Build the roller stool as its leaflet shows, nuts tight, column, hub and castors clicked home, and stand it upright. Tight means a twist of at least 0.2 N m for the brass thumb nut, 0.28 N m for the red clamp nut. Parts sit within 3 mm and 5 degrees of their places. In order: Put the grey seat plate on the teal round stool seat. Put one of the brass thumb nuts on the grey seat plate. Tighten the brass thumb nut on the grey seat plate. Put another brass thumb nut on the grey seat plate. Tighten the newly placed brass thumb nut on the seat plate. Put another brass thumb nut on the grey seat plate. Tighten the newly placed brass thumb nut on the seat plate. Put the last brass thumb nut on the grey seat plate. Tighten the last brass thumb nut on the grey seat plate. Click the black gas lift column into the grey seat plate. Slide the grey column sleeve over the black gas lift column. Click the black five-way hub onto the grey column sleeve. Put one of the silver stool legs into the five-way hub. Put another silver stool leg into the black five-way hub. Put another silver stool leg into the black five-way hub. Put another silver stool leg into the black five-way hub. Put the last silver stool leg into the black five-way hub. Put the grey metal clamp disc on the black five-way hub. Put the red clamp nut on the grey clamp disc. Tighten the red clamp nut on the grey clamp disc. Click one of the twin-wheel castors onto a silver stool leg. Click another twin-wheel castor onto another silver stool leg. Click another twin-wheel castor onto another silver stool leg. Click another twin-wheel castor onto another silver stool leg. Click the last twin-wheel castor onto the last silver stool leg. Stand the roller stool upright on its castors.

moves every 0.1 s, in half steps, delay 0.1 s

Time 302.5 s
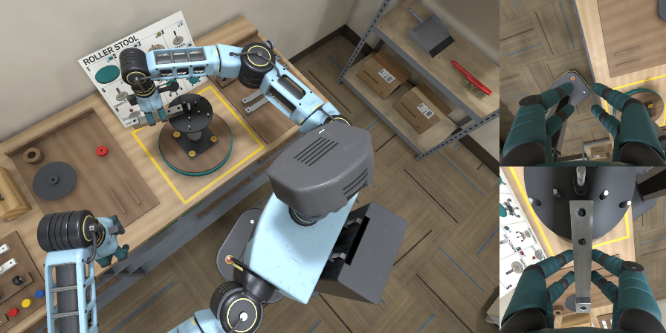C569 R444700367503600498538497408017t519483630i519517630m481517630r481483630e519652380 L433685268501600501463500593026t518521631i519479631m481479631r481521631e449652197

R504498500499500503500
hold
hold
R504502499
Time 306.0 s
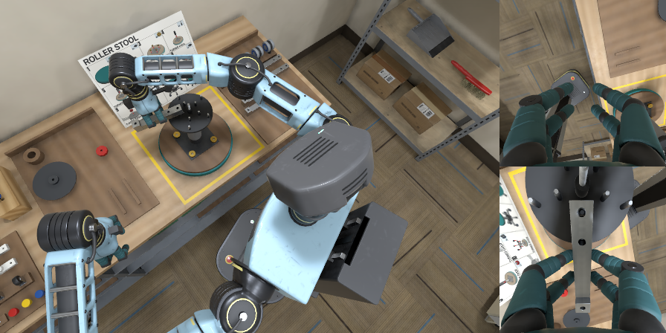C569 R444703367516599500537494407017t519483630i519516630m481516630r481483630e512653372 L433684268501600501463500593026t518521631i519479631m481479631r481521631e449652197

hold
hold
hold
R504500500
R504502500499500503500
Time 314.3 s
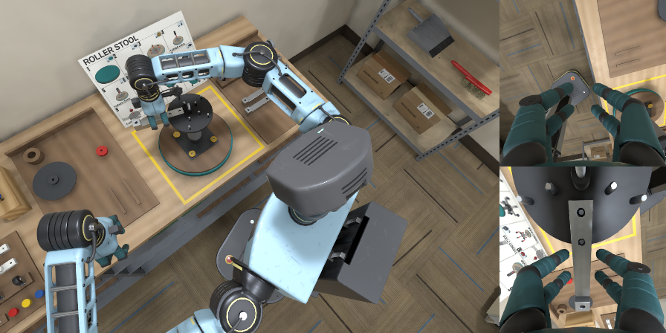C569 R444704367497600500536501407036t519474631i519526631m481526631r481474631e521654383 L433684268501600501463500593026t518521631i519479631m481479631r481521631e450652197

R521438515500498500500t500504499i500494499m500495499r500505499
R542420531500496500500t500502500i500498500m500498501r500502500
R567410551497494499500t500504499i500495499m500496500r500505499
R588414566497492497500t500499500i500501500m500501500r500500501
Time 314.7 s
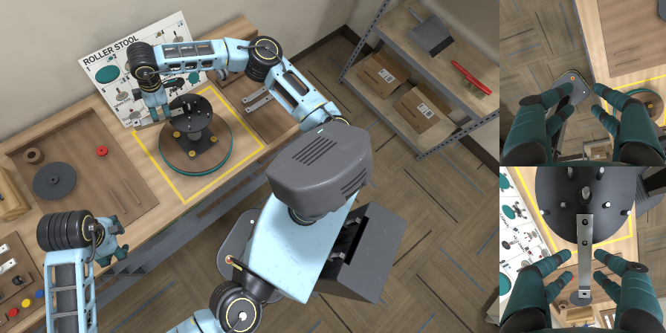C569 R450693371497600500538501407030t519477631i519523631m481523631r481477631e526649386 L433685268501600501463500593026t518521631i519479631m481479631r481521631e450652197

R599432577497490497500t500499500m500501500
R604454579496488495500
R604484579496490495500r500499500
R604512577496490495500
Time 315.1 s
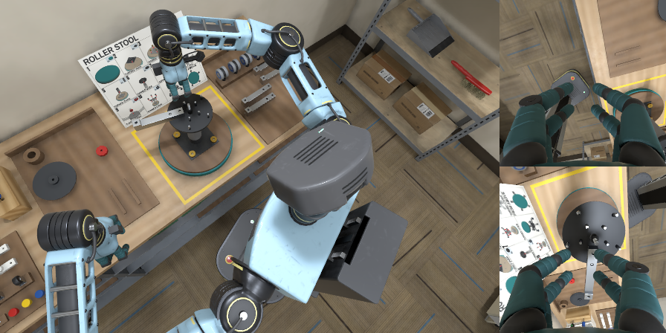C569 R466684385498600498543499410032t519476631i519524631m481524631r481476631e541648395 L433684268501600501463500593026t518521631i519479631m481479631r481521631e450652197

R604546577496490495500
R602572578496488495500
R602592578496488495500
R602602578496490495500
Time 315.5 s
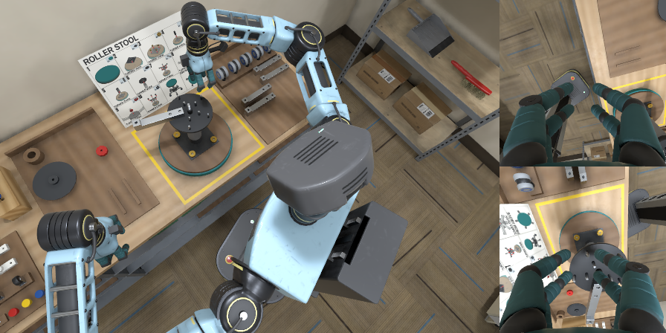C569 R482694398500600495549496413032t519476631i519524631m481524631r481476631e558654401 L433684268501600501463500593026t518521631i519479631m481479631r481521631e450652197

R601608576497490497500
R600610574497490497500
R600610574499490496500
R600610574499490496500
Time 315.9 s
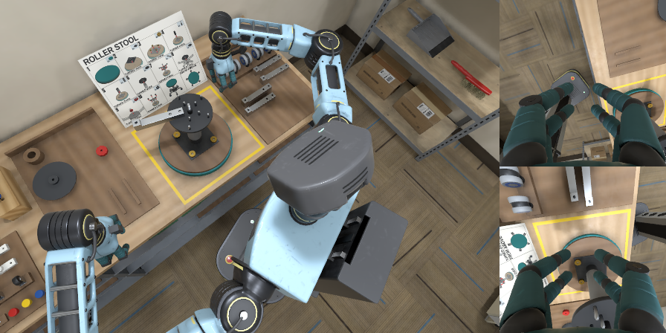C569 R499712411503600493554493416032t519476631i519524631m481524631r481476631e573660402 L433684268501600501463500593026t518521631i519479631m481479631r481521631e450652197

R600610574499490496500
R600610574499490496500
R601608576499490496500
R600608574499490496500
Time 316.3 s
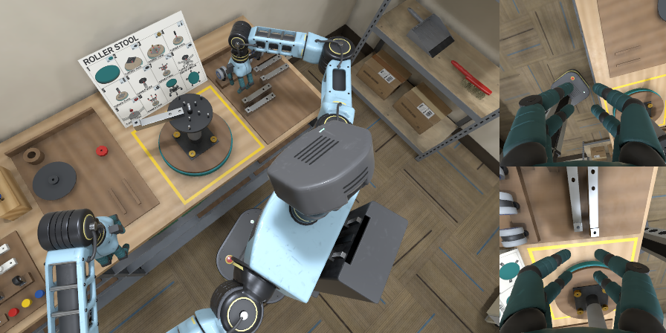C569 R515731424505599491558490419032t519476631i519524631m481524631r481476631e583664401 L433684268501600501463500593026t518521631i519479631m481479631r481521631e450652197

R595608572499490498500
R589604568499490498500
R567586549
R539564528e488508503
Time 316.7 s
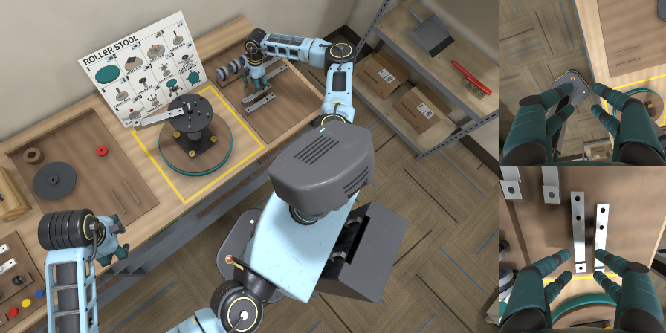C569 R530749436507599490563488423032t519476631i519524631m481524631r481476631e585667400 L433684269500600501463500593026t518521631i519479631m481479631r481521631e449652197

R517538510
hold
hold
hold
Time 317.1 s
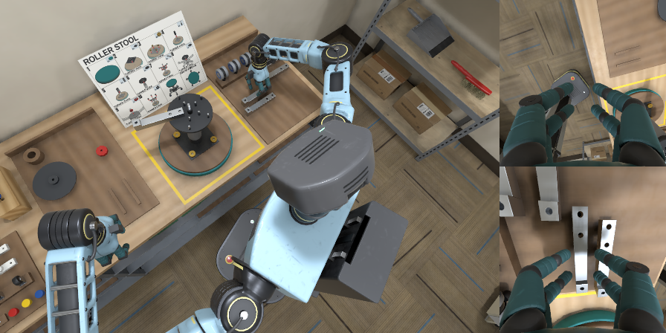C569 R532754437507599490563488423032t519476631i519524631m481524631r481476631e584668400 L433684268501600500463500593026t518521631i519479631m481479631r481521631e449652197

hold
R499498498
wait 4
R499498496
hold
R499498496
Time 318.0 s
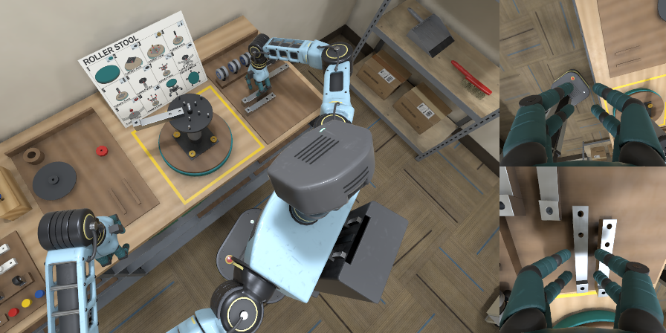C569 R532754437507599491563488423032t519476631i519524631m481524631r481476631e584668400 L433684268501600500463500593026t518521631i519479631m481479631r481521631e449652197

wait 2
R501498497
hold
R503506497
R506522498
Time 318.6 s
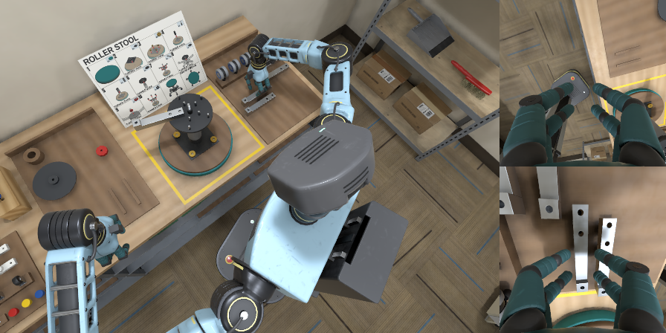C569 R532754437507599491563488423032t519476631i519524631m481524631r481476631e584668400 L433684268501600500463500593026t518521631i519479631m481479631r481521631e449652197

R506536498499500498500
R504544499
R501540497
R502530499
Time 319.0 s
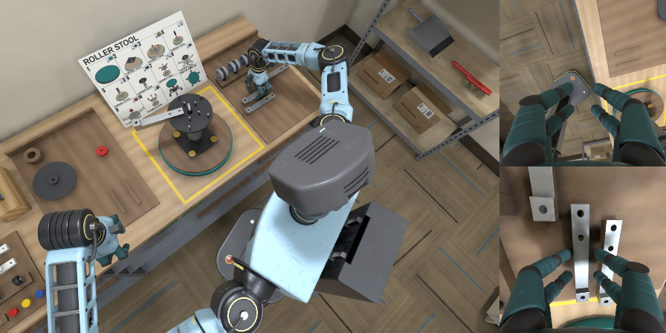C569 R532761437508599490563487423032t519476631i519524631m481524631r481476631e581670401 L433684269501600500463500593026t518521631i519479631m481479631r481521631e449652197

R501518497
hold
hold
hold
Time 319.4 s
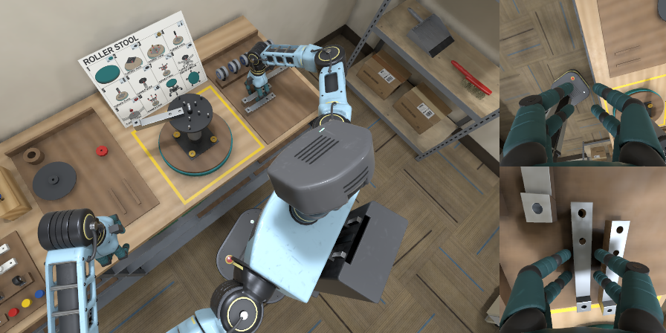C569 R532763437508599490563487423032t519476631i519524631m481524631r481476631e580671401 L433684268501600500463500593026t518521631i519479631m481479631r481521631e450652197

Rt500511500i500489500m500489500r500512500
hold
Rt500511500i500489500m500489500r500512500
Rt500503498i500494497m500495497r500506497
Rt500511494i500482491m500482491r500518491
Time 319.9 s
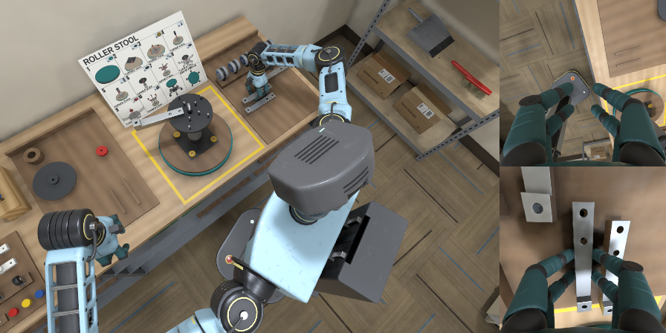C569 R532763437508599490563488423020t519483632i519519632m481519632r481482632e580671401 L433684268501600500463500593026t518521631i519479631m481479631r481521631e449652197

Rt500518490i500470484m500471484r500529483
Rt500520490i500469483m500469483r500531482
Ri500470484m500470484r500530483
hold
